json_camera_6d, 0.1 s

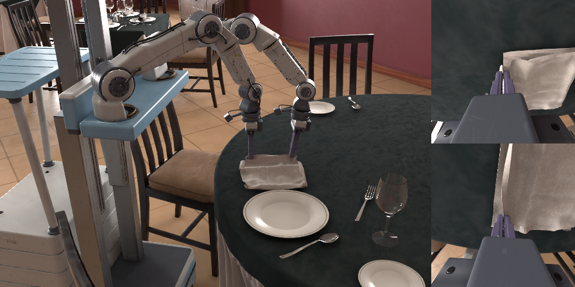R 129 43 1739, 4 92 38, -1 38 -92, 2. L 277 36 1732, -14 91 39, -1 39 -92, 2. Camera 839, -4 -90 -44
{"right": {"position": [0.129, 0.043, 1.739], "rotation": [0.999, -0.029, -0.024, -0.011, 0.382, -0.924], "gripper": 0.002}, "left": {"position": [0.277, 0.036, 1.732], "rotation": [0.991, 0.129, 0.041, -0.014, 0.394, -0.919], "gripper": 0.002}}

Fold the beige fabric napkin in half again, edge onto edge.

{"right": {"position": [0.127, 0.054, 1.750], "rotation": [0.999, -0.028, -0.023, -0.011, 0.366, -0.931], "gripper": 0.000}, "left": {"position": [0.278, 0.045, 1.741], "rotation": [0.991, 0.128, 0.041, -0.013, 0.394, -0.919], "gripper": 0.004}}
